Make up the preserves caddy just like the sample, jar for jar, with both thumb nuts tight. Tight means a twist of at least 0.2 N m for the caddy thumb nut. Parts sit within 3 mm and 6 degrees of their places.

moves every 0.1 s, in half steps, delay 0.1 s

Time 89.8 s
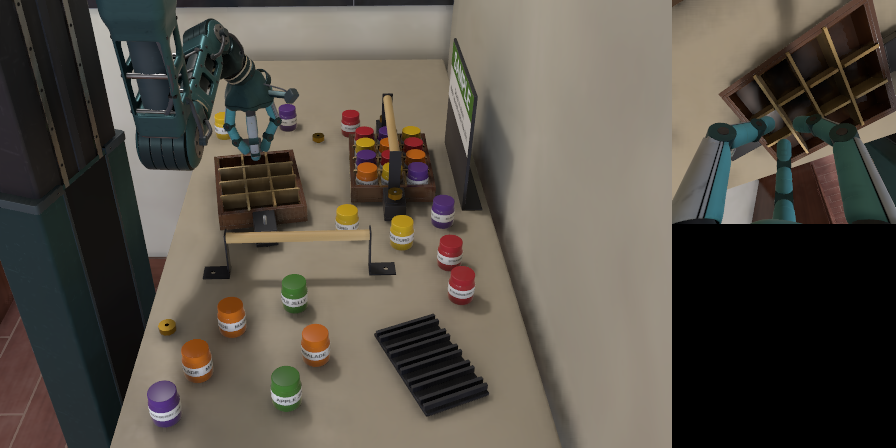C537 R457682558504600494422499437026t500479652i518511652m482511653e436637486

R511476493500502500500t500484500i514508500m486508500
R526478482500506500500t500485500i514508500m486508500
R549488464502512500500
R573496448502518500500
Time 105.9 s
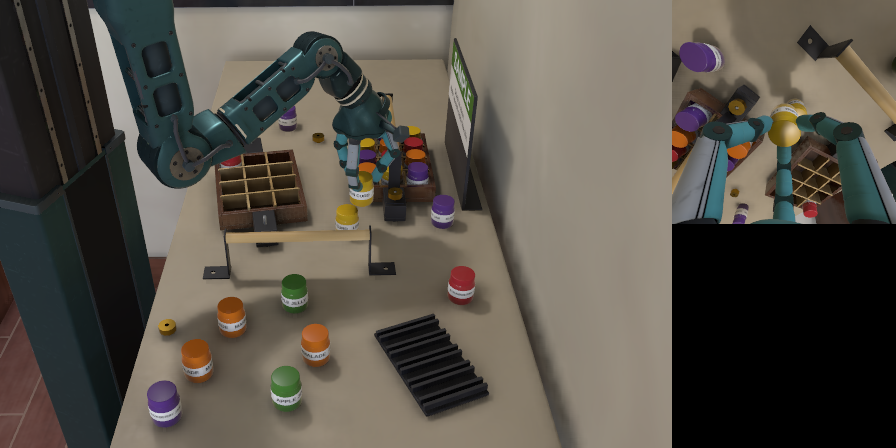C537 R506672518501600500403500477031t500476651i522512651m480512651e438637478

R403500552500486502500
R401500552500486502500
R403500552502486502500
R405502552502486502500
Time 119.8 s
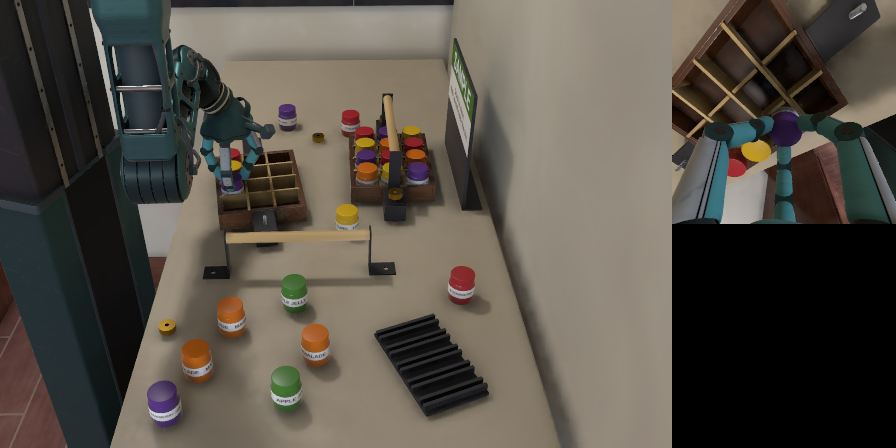C537 R448686537500600500414499449031t500478651i522513651m479512651e436636463

Ri463480473m537482474
Ri463481473m537482474
Ri463481473m537482474
Rt500522489i470485482m529486483
Rt500508497i489494496m511495496
R500498500t500499500i500500501m500500501
R500496500t500499500i501500500m499500500
R500490500t500499499i501501499m499501499
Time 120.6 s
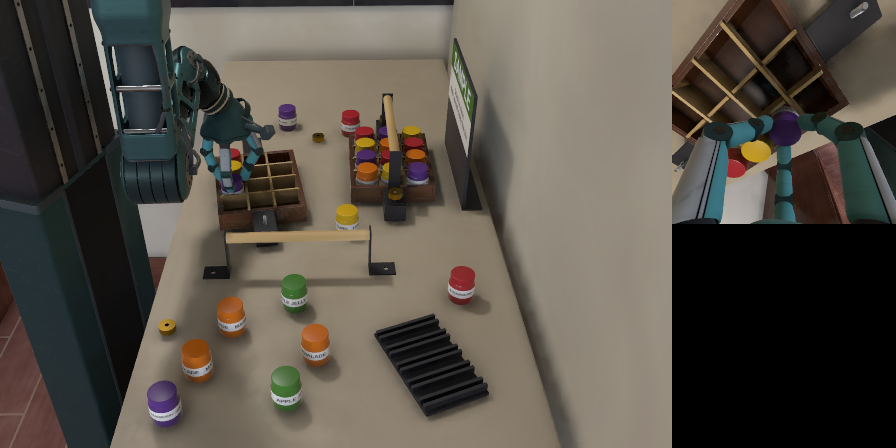C537 R448686537500600500414499449035t500476652i524514652m478513652e436636463

R500478500t500498499i501501499m499501499
R500466500t500494500i504503500m495503500
R506460497t500487501i510506500m489506500
R519460488500504500500t500486501i511506501m489507501
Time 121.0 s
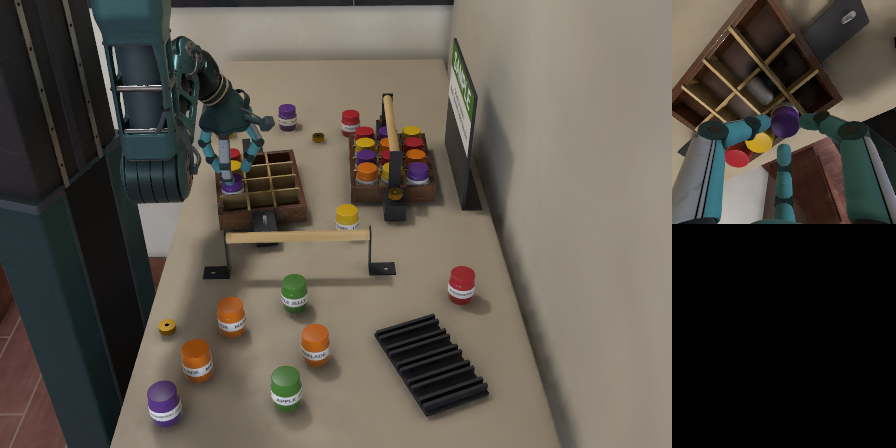C537 R448681537500600500414500449042t500471651i526515652m475515652e436636463

R545466470500512500500
R570474452498516500500
R585484441498520500500
R590492437500520500500
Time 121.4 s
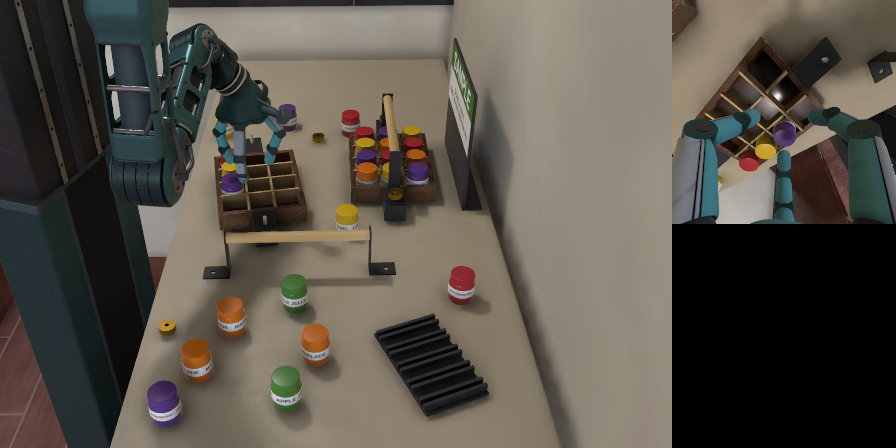C537 R459674530499600500410499456065t500459652i536521652m465520653e434636461

R590498437500520498500
R591500440500522498500
R593500440498522498500
R593502440498522498500
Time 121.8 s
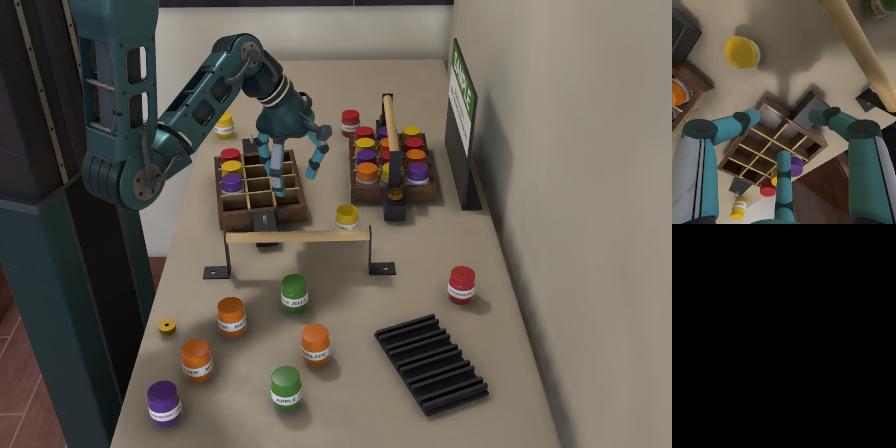C537 R478673517498600500404499471065t500459652i536521653m465520653e425635460

R594502438498520498500
R596500436500520498500
R594498434500522498500
R594498436498522498500
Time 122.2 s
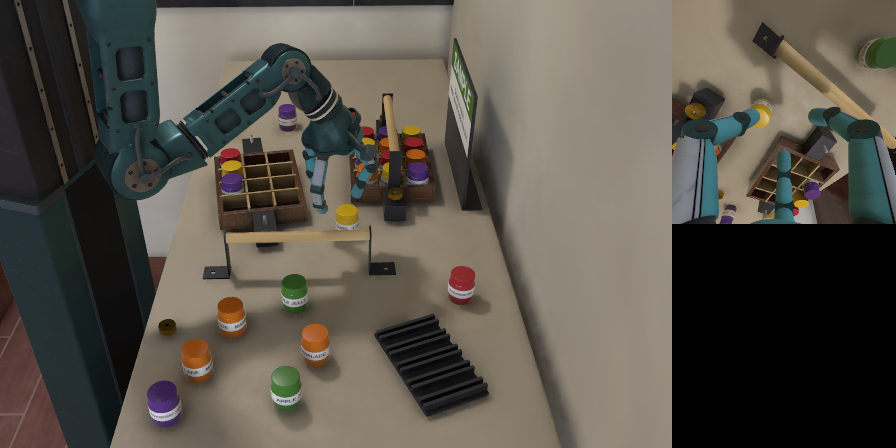C537 R498673504499600501401499486065t500459652i536521653m465520653e426637470

R596500438498520498500
R597502440498520498500
R593502442498522498500
R591500444498522498500
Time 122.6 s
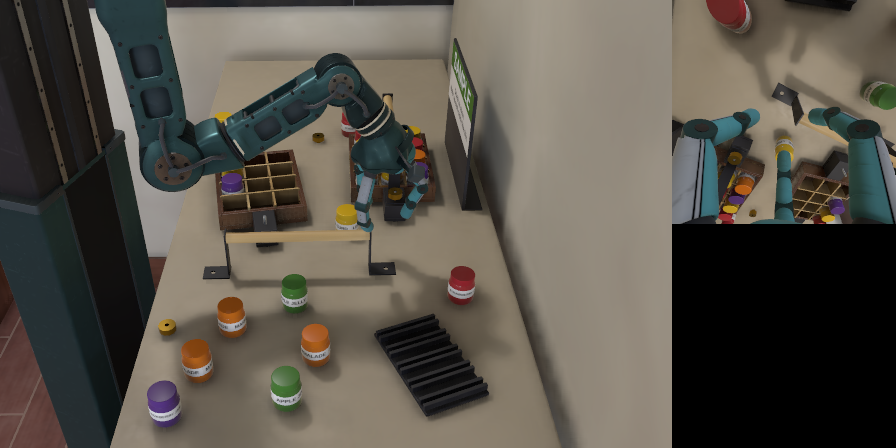C537 R518673491499600501400499502065t500459652i536521653m465520653e438637476

R591502440498522498500
R592504438498520500500
R585508441500518500500
R577512446500518498500
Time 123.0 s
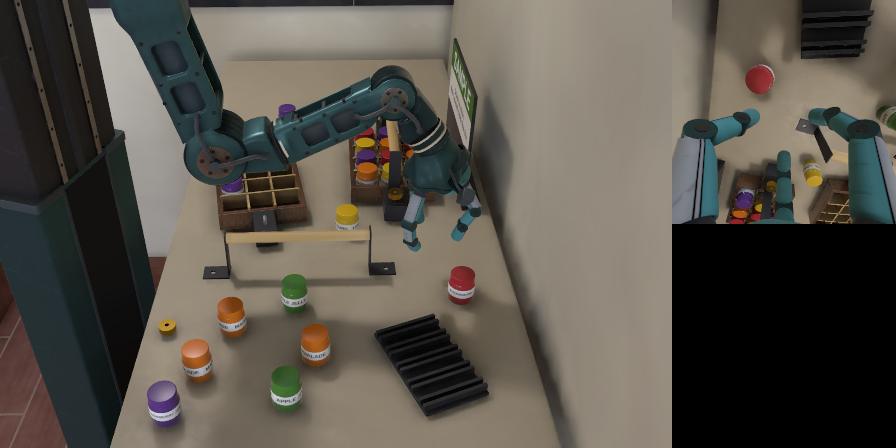C537 R538674478499600500401499517065t500459652i536521653m465520653e455635477

R555518463498514498500
R534520479498508498500
R515518493
R504516500
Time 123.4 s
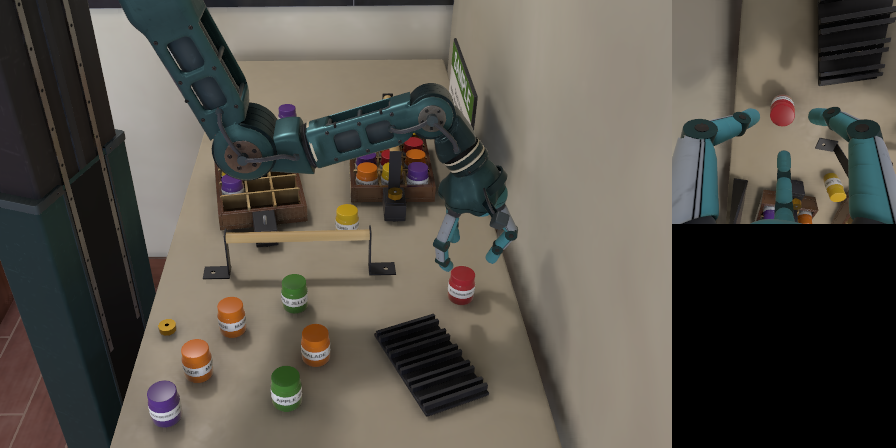C537 R548678471499600500403499525065t500459652i536521653m465520653e466632475

R500512502
hold
R500502500
hold
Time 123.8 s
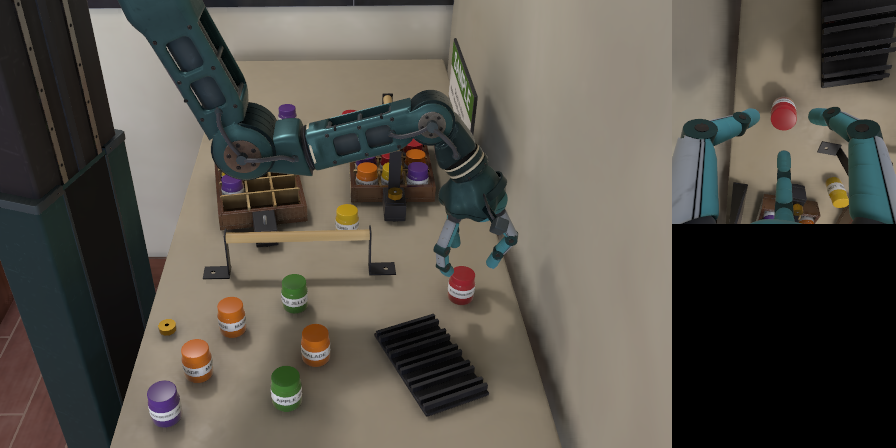C537 R548680471500600500403500525065t500459652i536521653m465520653e466632475

hold
R500518502500502500500t500502500i498499500m503498500
R500534502t500504500i496497500m505497500
R500540502t500504500
R500534502t500504500i496497500m505497500
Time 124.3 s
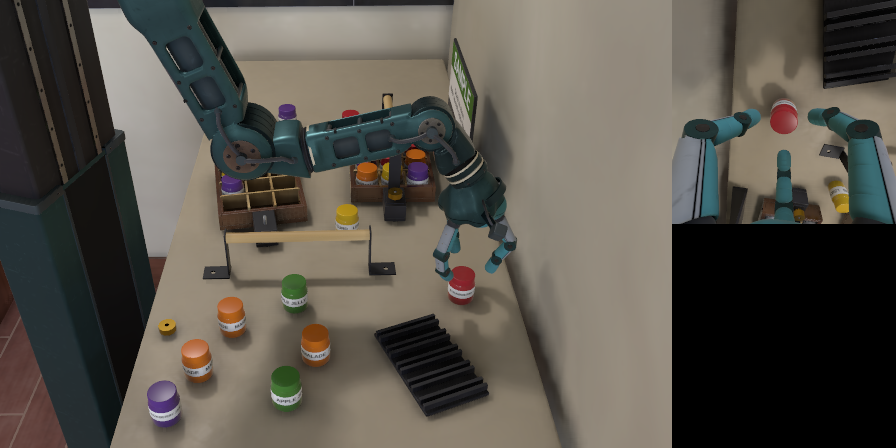C537 R548684471500600500404500526061t500461652i534520653m467519653e466632476

R500524502t500504500i496497500m505497500
R500512500t500504500i496497500m505497500
Rt500504500i496497500m505497500
Rt500504500i496497500m505497500
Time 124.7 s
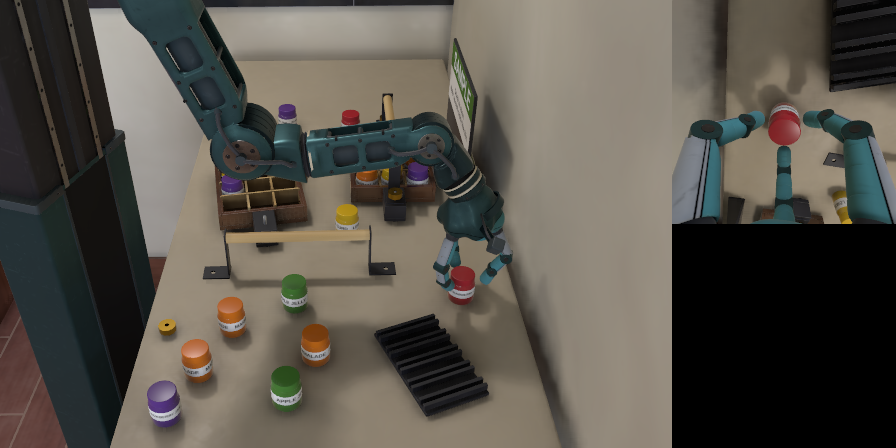C537 R548689472500600500403500526050t500466652i529517652m473516653e465632476

Rt500504500i496497500m505497500
R500500500t500504500i496497500m505497500
Rt500504500i496497500m505497500
Rt500504501i496497500m502499500
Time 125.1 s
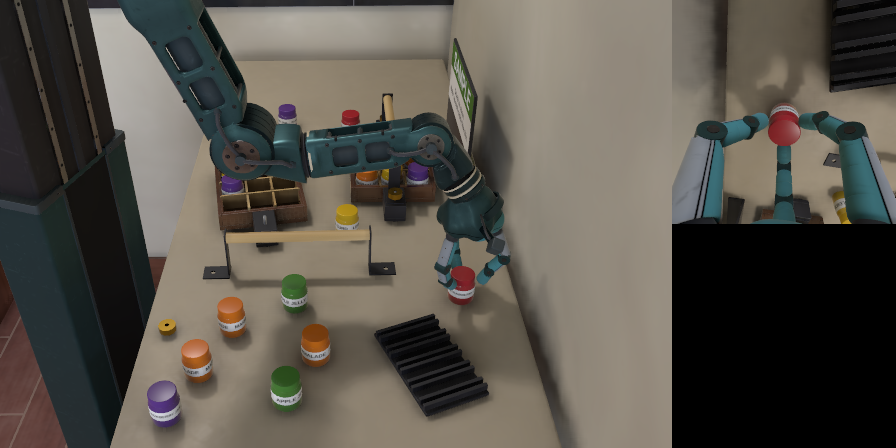C537 R548689471500600500404500526039t500471652i525514653m478513653e465632476

Rt500504501i500500499m500500499
Rt500505498i492495497m509495496
Rt500517492i477487487m525486486
Rt500527484i464480476m536479474
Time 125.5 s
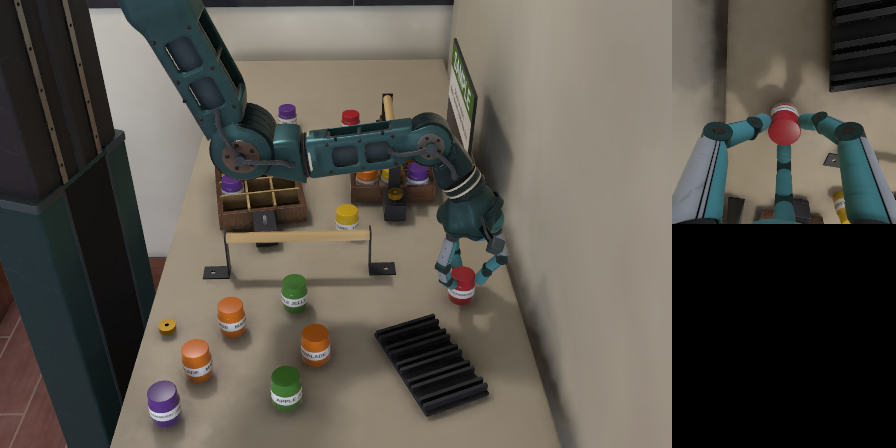C537 R548689471500600500403500526035t500474653i524514653m479512653e465632476

Rt500530483i462478472m538478471
R500490500m537479472
R500480498t500528484i463479473
R498466502
